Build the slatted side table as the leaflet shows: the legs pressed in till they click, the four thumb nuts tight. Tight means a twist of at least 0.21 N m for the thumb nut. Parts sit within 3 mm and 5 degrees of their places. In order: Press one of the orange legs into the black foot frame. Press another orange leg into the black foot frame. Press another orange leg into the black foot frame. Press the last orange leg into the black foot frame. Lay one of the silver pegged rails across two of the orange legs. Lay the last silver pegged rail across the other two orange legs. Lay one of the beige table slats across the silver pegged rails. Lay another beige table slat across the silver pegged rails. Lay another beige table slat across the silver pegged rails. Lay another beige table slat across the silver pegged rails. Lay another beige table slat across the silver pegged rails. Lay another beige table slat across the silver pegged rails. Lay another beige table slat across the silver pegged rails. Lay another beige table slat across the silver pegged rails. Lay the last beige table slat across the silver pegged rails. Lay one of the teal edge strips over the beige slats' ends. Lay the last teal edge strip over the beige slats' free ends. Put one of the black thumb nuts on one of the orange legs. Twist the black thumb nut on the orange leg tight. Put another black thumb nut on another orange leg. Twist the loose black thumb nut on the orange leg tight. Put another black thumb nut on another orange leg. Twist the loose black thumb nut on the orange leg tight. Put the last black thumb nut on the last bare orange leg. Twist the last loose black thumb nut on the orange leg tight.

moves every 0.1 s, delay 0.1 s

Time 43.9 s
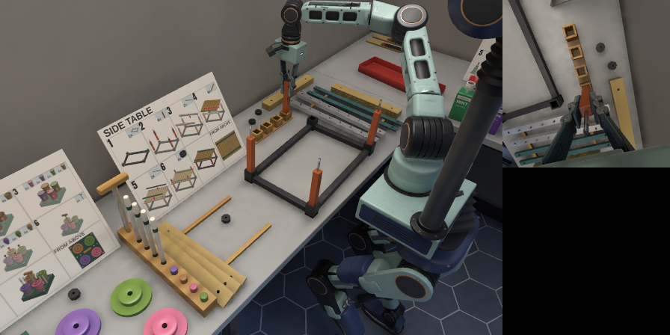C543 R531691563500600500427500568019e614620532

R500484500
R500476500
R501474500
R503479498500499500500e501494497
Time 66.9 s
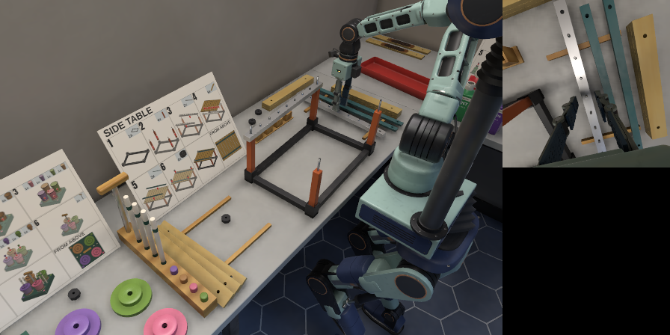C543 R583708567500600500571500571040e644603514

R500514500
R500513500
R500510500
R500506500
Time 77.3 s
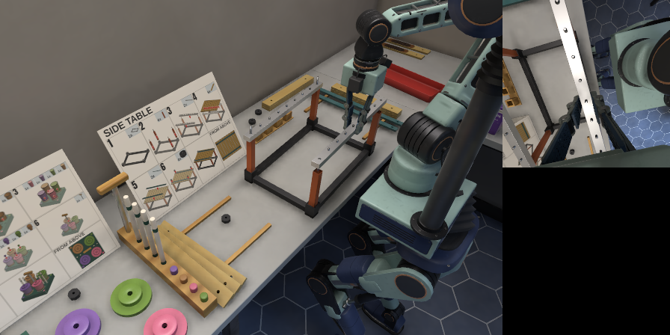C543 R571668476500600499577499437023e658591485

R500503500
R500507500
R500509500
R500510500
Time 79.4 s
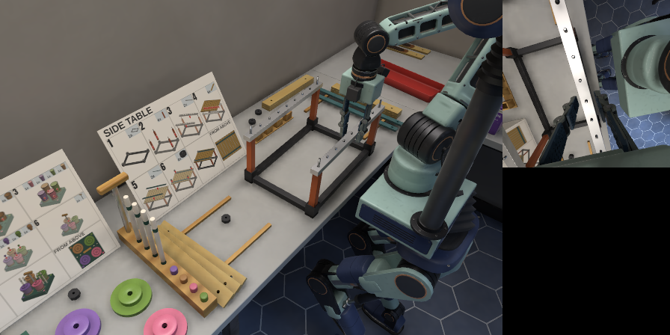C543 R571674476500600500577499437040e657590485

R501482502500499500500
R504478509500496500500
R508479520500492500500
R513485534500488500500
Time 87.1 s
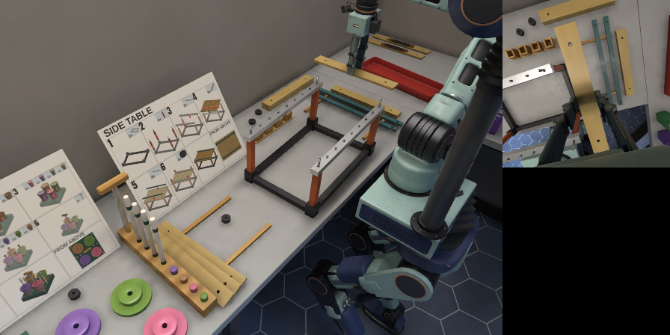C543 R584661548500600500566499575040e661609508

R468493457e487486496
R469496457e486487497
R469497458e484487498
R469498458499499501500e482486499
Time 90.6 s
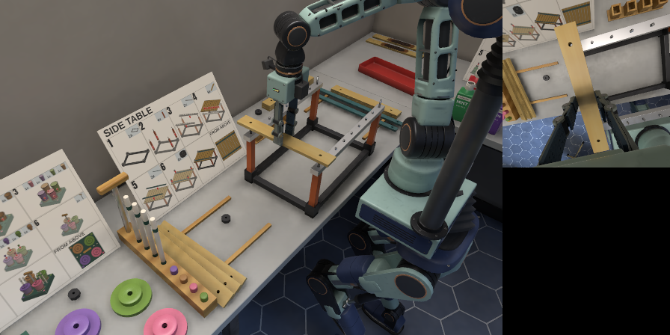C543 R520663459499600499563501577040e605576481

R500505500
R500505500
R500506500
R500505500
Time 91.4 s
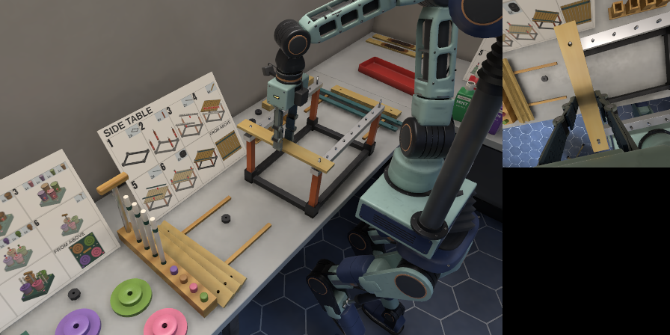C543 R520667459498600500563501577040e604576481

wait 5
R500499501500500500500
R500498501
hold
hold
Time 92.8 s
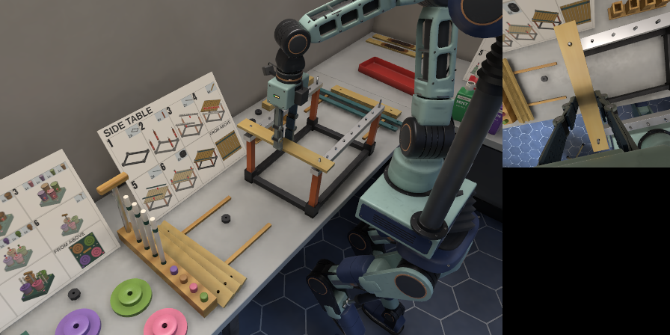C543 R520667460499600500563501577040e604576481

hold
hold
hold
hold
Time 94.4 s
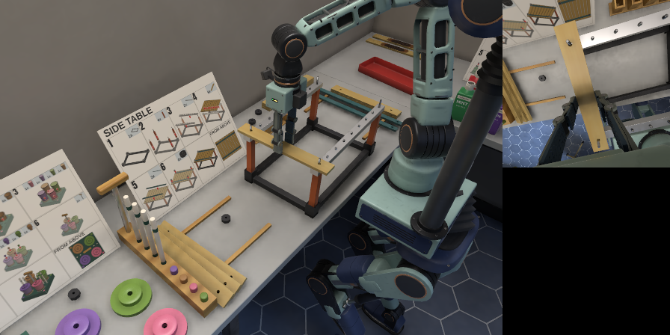C543 R520670460501600498563501577040e602576482

R500501500500500500509
hold
hold
hold
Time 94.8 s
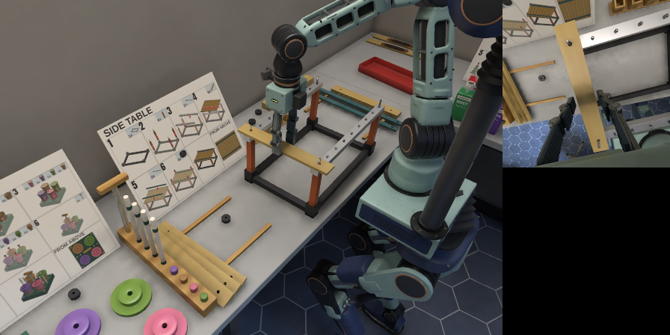C543 R520670460501600498563501577049e602576482

hold
R500496500
R500489501
R505485506
R512487516
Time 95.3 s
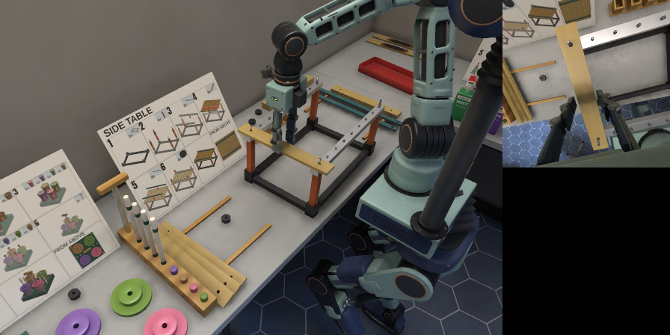C543 R520668460501600498563501577049e603576482

R519491527500500500503
R525497536
R529501540500501499500e532513526
R531503543
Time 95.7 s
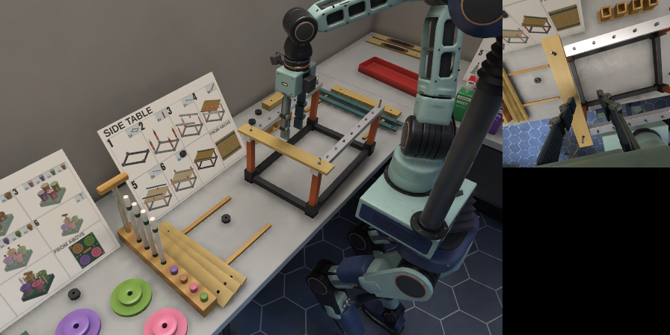C543 R528664470500600498563501577052e613578488

R530505542
R530508541
R531510542
R531511542501501499500
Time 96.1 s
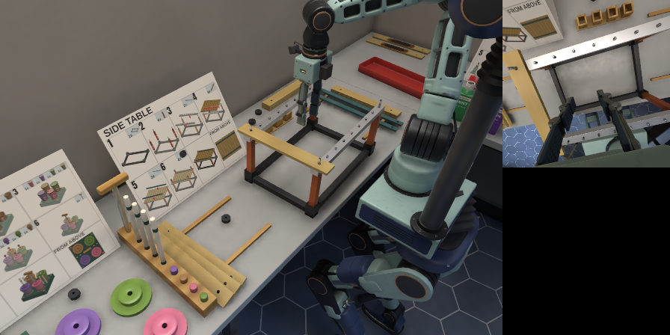C543 R541666489500600498564502577052e628585498

R531512542
R530513541
R530514542
R529515541501501500500e525517507
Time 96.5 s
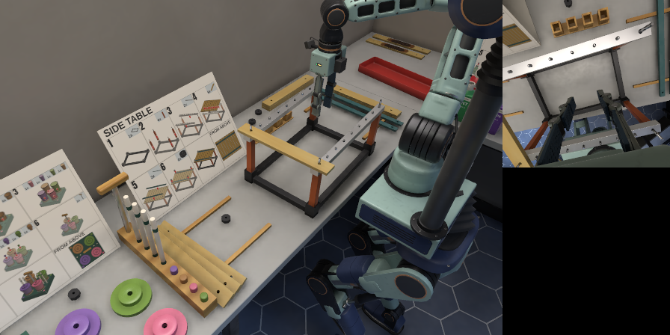C543 R555671508501600498565501576052e642592502

R529517541
R529517540
R529517539
R529517540e518517505
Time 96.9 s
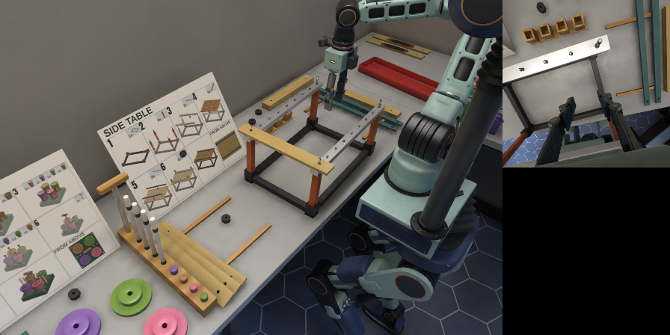C543 R567679526500600498565501576052e652599505

R529517541501501500500e516518506
R529517540e514516505
R530518541e513516505
R529518541e511517506
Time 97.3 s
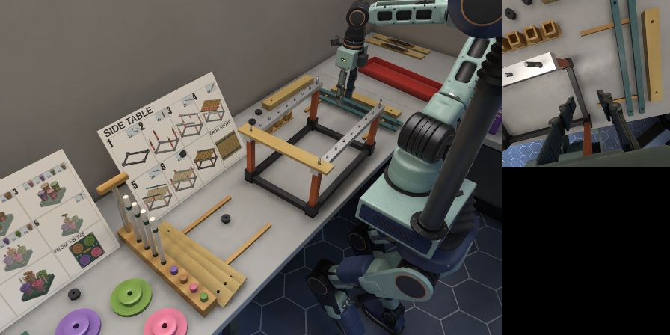C543 R582687546500600498566501575052e661609508

R529518541e509517507
R529517540501501500500e508517508
R528517540e506517508
R529518541e504518509
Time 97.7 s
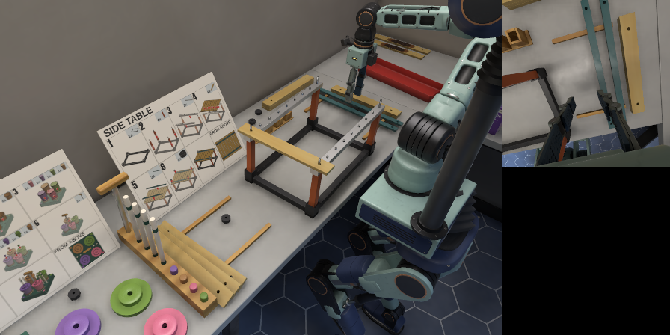C543 R593694561500600498566502575052e664615510

R529517541e502518510
R529517541e501518511
R526517538501501500500e500518511
R522517532e499516510
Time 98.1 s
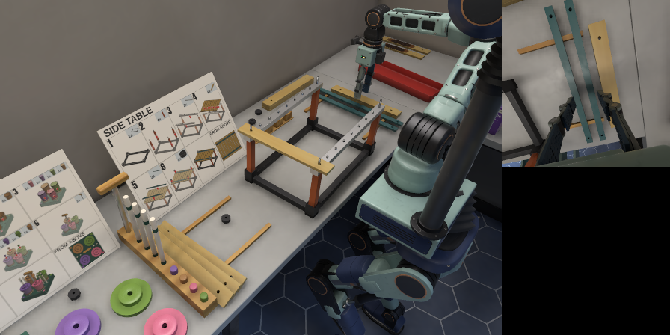C543 R606702579500600498567502575052e665624515

R515515522e499512507
R509512514502500499500e499508505
R504508508
R501506503
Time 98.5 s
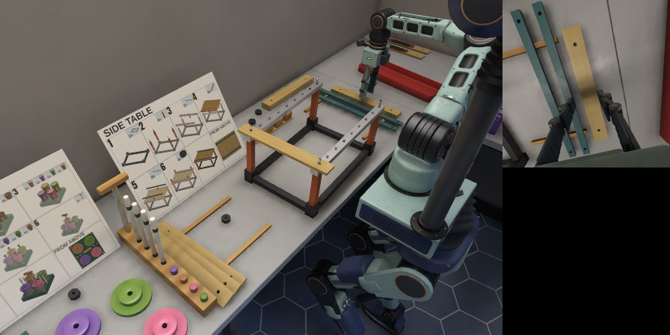C543 R613709589500600498567501574052e665630519

R500504501
hold
hold
hold
hold
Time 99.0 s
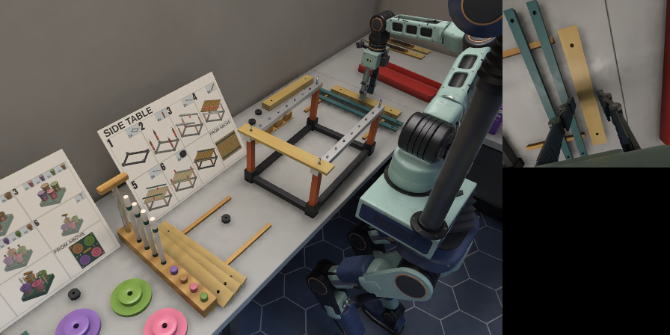C543 R614710590500600499567500574052e665630519

hold
R499505501
R498509501
R499510501
R500508500
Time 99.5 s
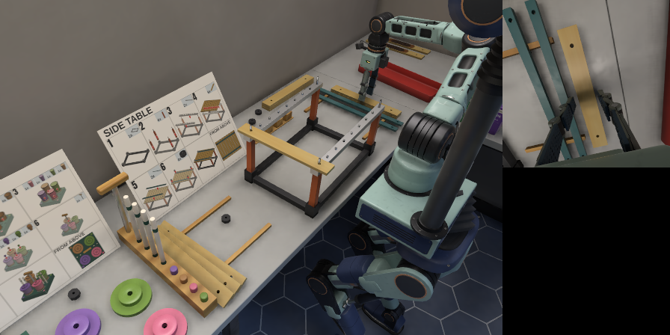C543 R613712591500600499567500574052e665631520

R500505500
R500503500
R500502500
hold
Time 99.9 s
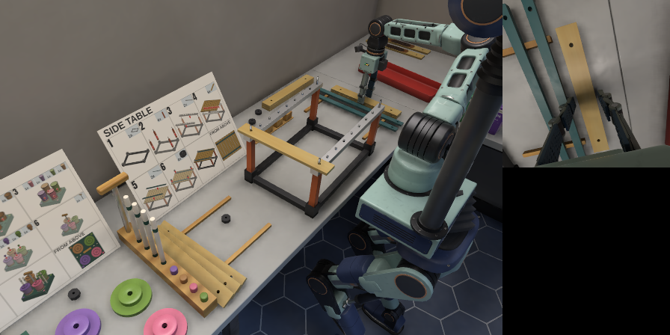C543 R613715591500600499567500574052e665632520

hold
R500500500500500500460
R500500500500500500460
R500500500500500500460
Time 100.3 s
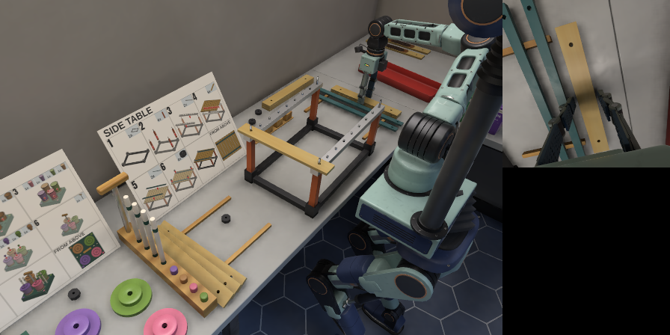C543 R613715591500600499567500574045e665632520

R500500500500500500460
R500500500500500500490
R500500500500500500490
R500500500500500500490
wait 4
R500490500
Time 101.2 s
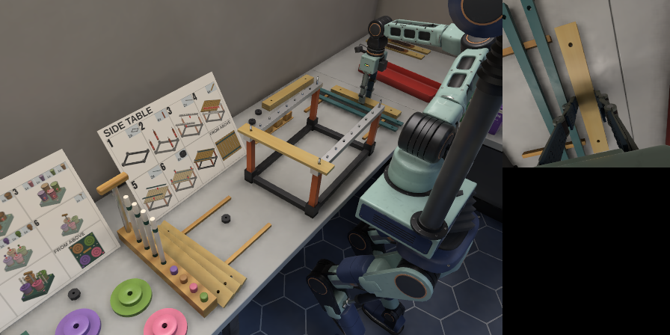C543 R613715591500600499567500574040e665632520

R500479500e499493497
R501466500e498488496
R501457500e496483495
R500450500e492479495
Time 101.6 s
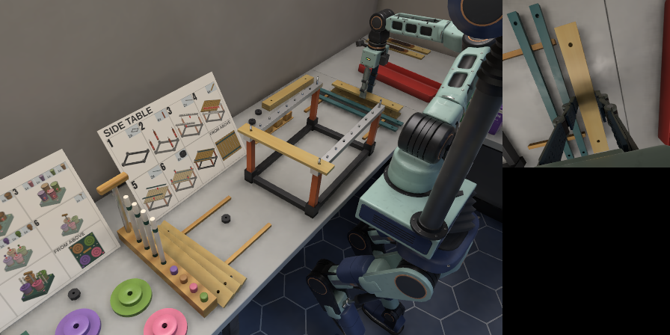C543 R614704591500600500567500574040e664627518

R499448499e490478495
R495448495e490477494
R491449488e491476492
R485457479e494477488
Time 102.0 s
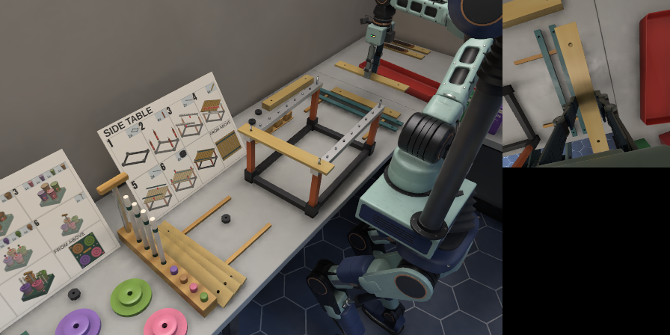C543 R613684590500600500567501574040e661619516

R480462471e496477485
R475470464e497478484
R473477461499499500500e498481484
R470482458e498482485
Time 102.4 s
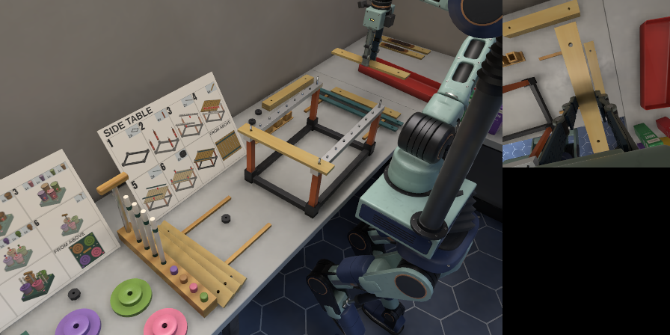C543 R604667578500600500567500574040e659609509

R469486457e497484485
R469490457e496485486
R469493457499499501500e496486488
R469495456e495487489
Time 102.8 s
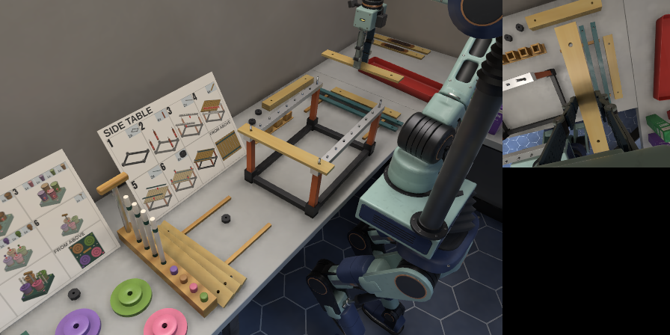C543 R591661560501600500567499575040e658602502

R470497457e493488490
R469498456e491488492
R468499456499499500500e489488493
R468500455e487489494
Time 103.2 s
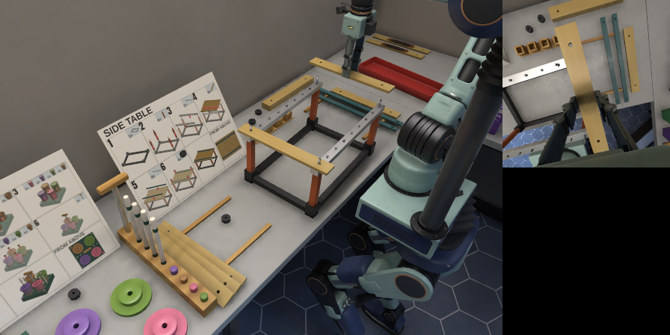C543 R576659538500600500566500575040e653594496

R469500457499499501500
R469500456
R469499457
R469499457
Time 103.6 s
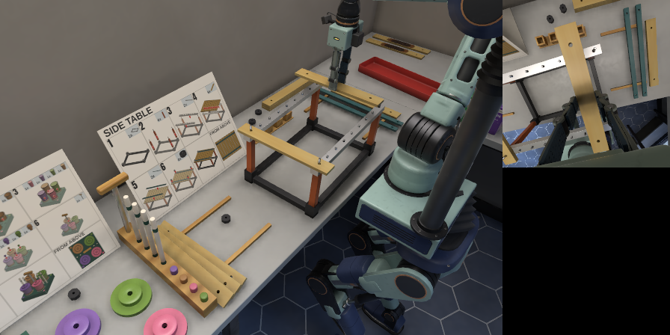C543 R563659518500600500565500576040e646588493

R468500455499499501500
R469500457
R469500457
R468500456499499501500
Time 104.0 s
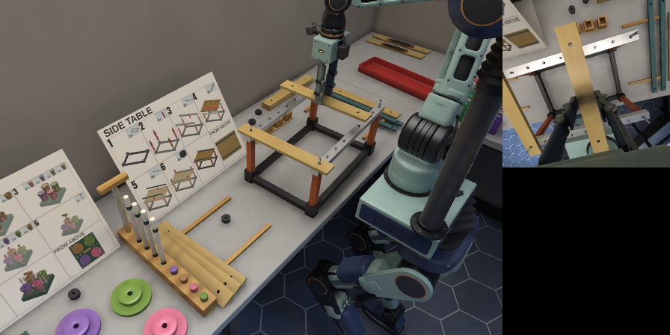C543 R551659501500600500564500577040e638584490

R470501457
R473505463
R478510471
R487511482
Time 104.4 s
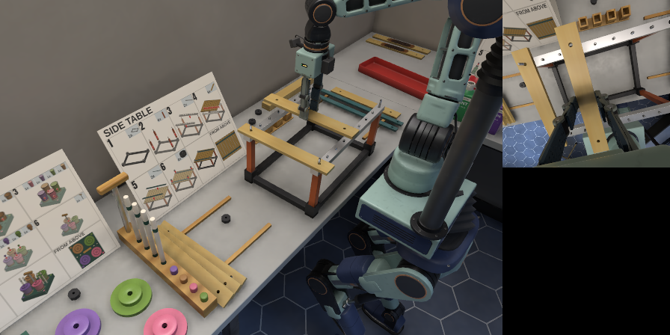C543 R538660483500600500564500577040e625578484

R493511491
R497508497
R499506499500499500500
hold
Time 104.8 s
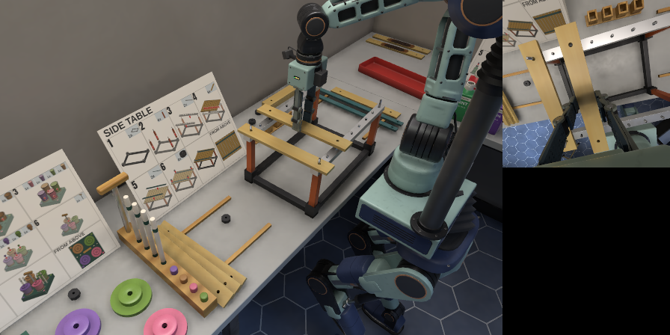C543 R534665477500600499564501577040e621576481

R500501500500500500500
hold
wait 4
R500501500
R500503500
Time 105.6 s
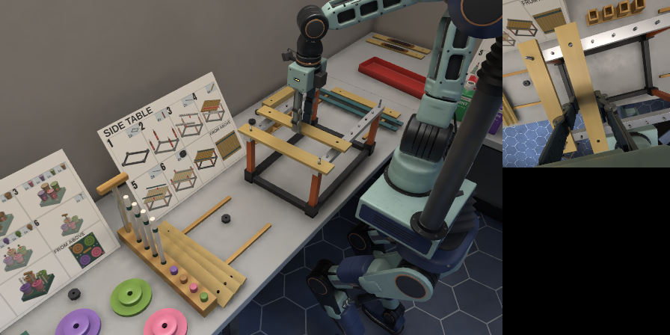C543 R534666477500600499563501577040e620576481

R500504500
R500505500
R500505500
R500505500
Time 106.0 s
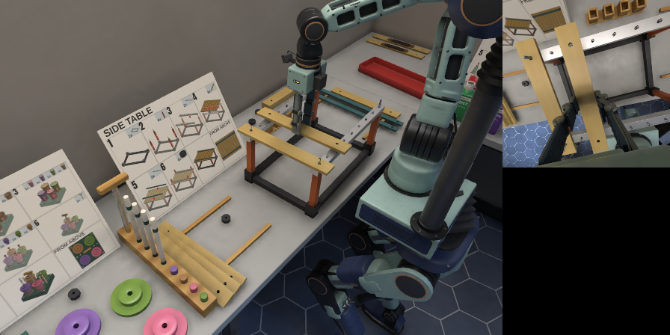C543 R534668477500600499563501577040e620576481

R500505500
R500505500
R500503500
R500501500
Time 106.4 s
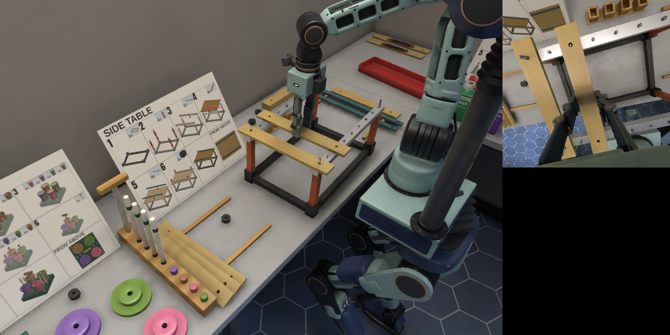C543 R534670477500600499563501577040e619576481

hold
hold
R500501500500500500514
R500501500500500500509
hold
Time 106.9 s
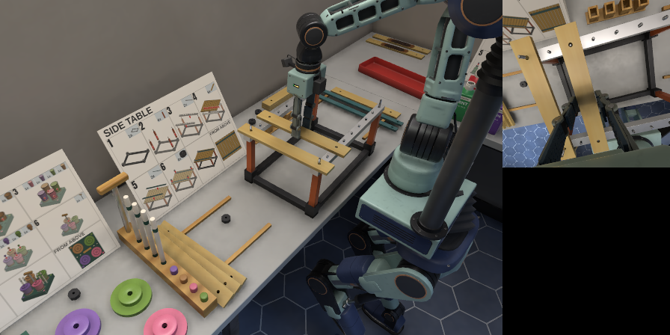C543 R534670477500600499563501577047e619576481

hold
R500495501
R500488501
R505485507
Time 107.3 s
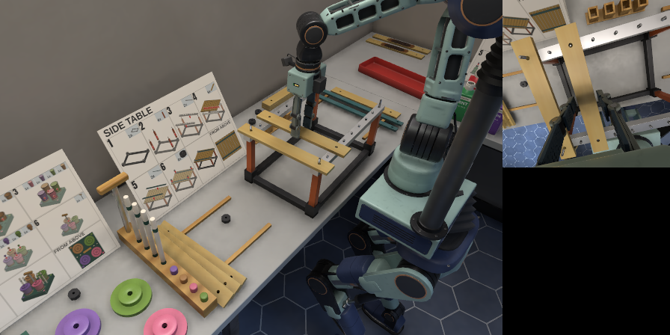C543 R534668478499600499563501577049e620576481

R512487516
R519491528500500500503
R525498537e526510514
R529503541500501499500
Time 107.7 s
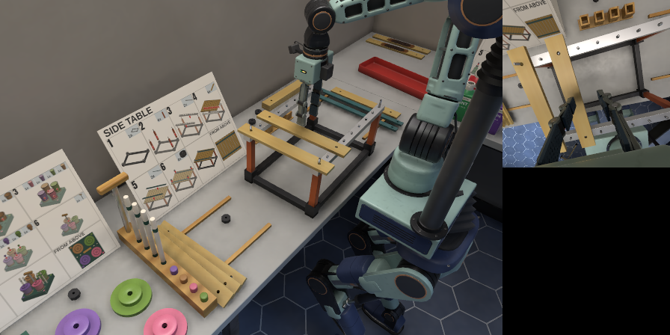C543 R542664489499600499563501577052e630580487

R531506543
R531509543
R531512543
R530514543501501499500
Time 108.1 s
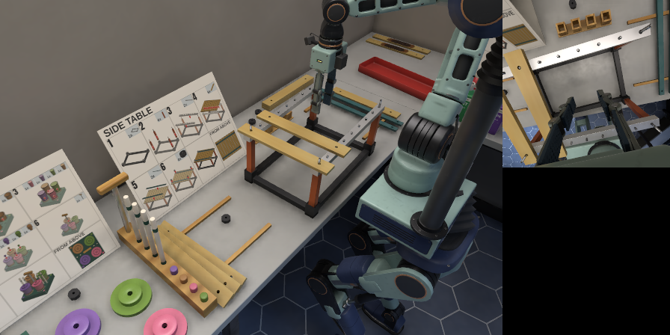C543 R555668508500600499564501577052e641586493

R530515543
R529516541
R530518541501501500500
R529519541
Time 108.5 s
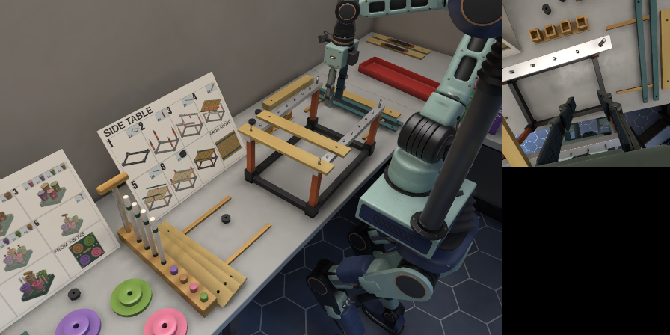C543 R568675526500600499565501576052e650592496

R528519540e514515510
R528520540e513516512
R528521540e512516511
R528521541501501500500e510516511
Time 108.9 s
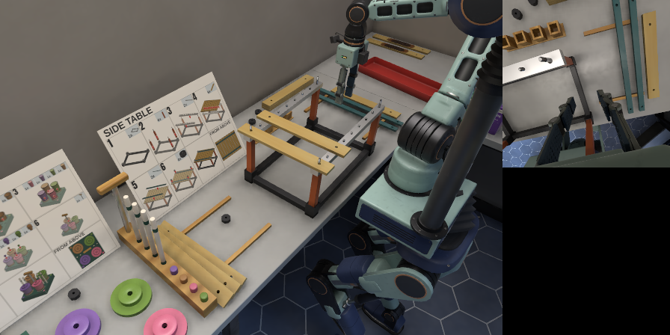C543 R579683542500600499565501576052e655597500

R528521540e509517512
R528521540e508518513
R528521541501501499500e507519513
R528521541e506520513
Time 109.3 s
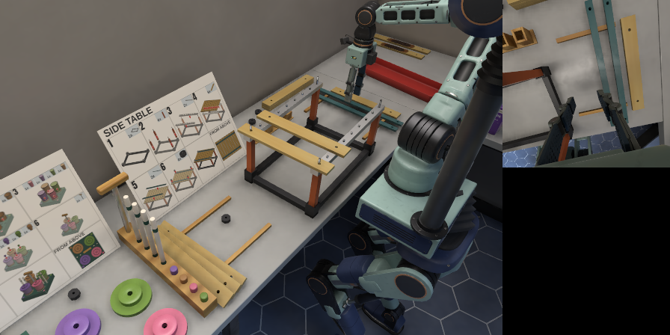C543 R593694562500600498566501575052e660608507

R528521540e506520513
R528521540e505521514
R528520540501501500500e503521514
R526520538e502521513
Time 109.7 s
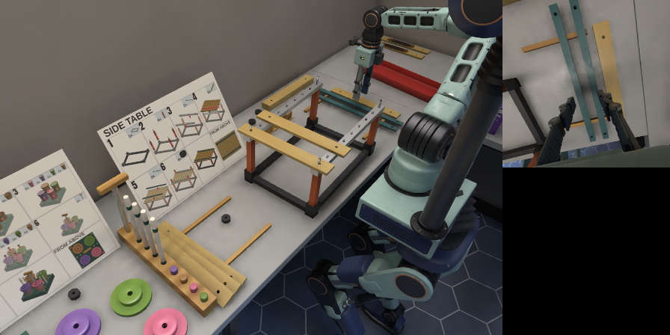C543 R604702577500600498567501575052e662615512

R522520532e500519512
R515517523e499514509
R509513515e500511506
R504509508
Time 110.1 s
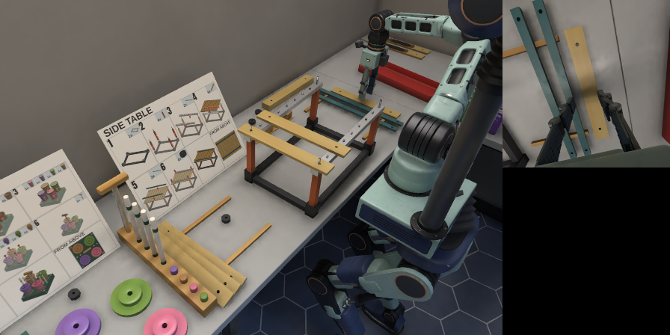C543 R613710589500600498567501574052e662624518

R501506503
R500504501
hold
hold
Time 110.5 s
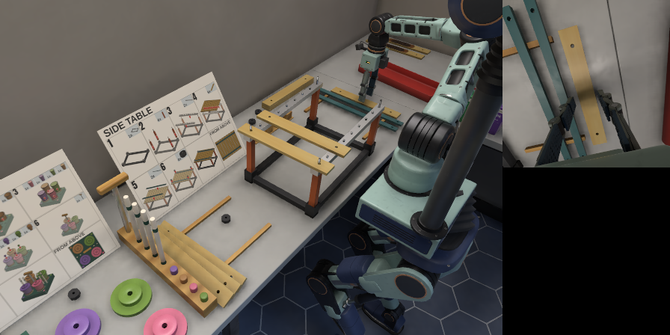C543 R614713590500600499567501574052e662626519

hold
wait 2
R500504501501500500500
R500509501
R500510500
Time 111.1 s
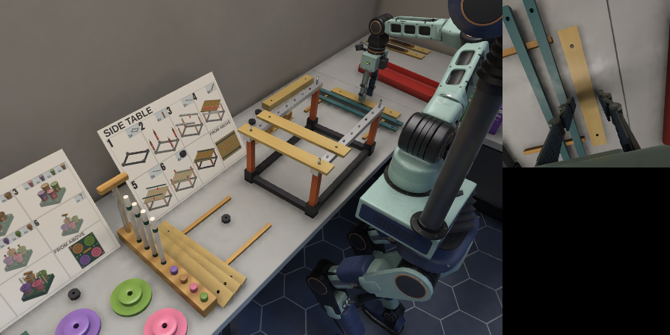C543 R614714591500600500567500574052e662627519

R500508500
R500506500
R500504500
R500502500
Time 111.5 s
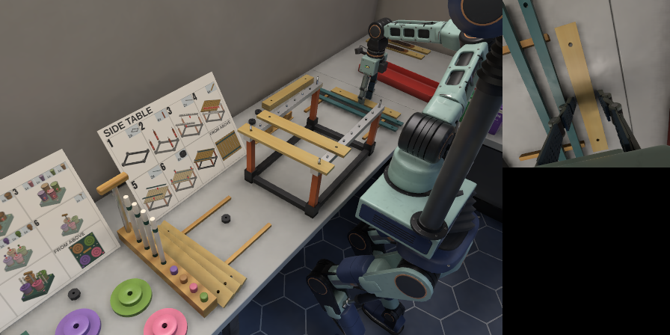C543 R614717591500600500567500574052e662628519

hold
R500500500500500500460
R500500500500500500460
R500500500500500500460
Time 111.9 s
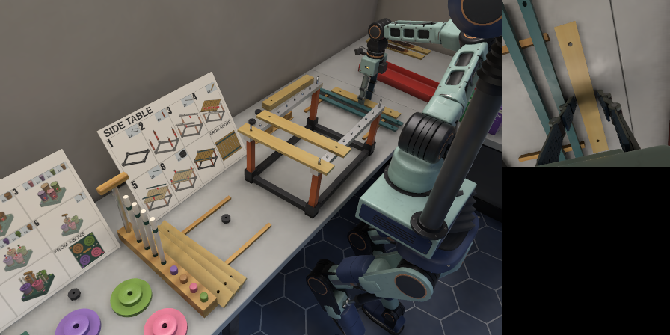C543 R614717591500600500567500574042e662628520

R500500500500500500460
R500500500500500500490
R500500500500500500490
R500500500500500500490
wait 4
R500491500
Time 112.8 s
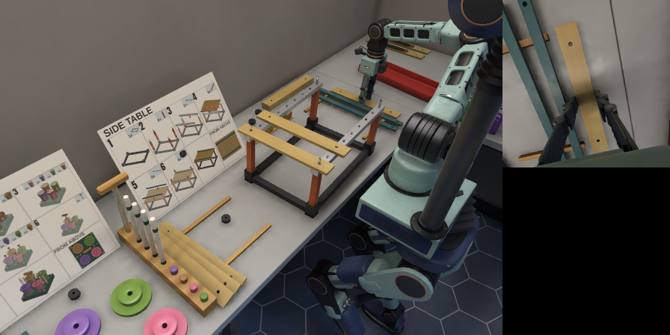C543 R614717591500600500567500574040e662628520

R500480500
R500468500e499487494
R501459500e498485493
R501452500e495482492
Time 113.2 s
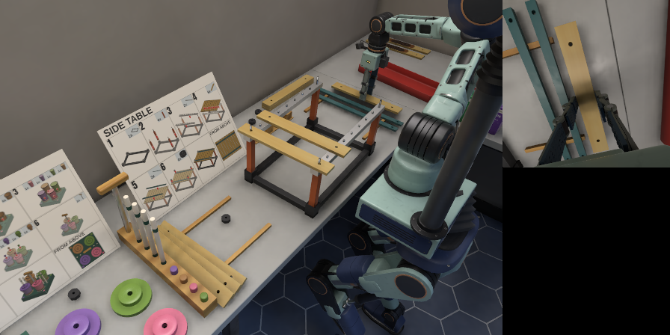C543 R614707591500600500567500574040e662622517

R500449500e493480492
R498449498e492479492
R495451494e491479491
R490454485e493479488
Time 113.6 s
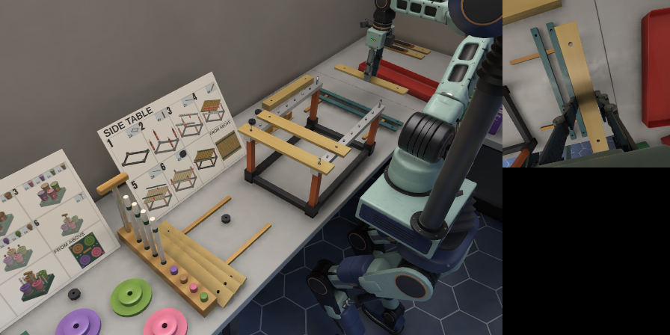C543 R613685590500600500567500574040e658613513

R484458477e495478485
R479466470e496478483
R476473465e496479481
R474479461499499500500e497480480
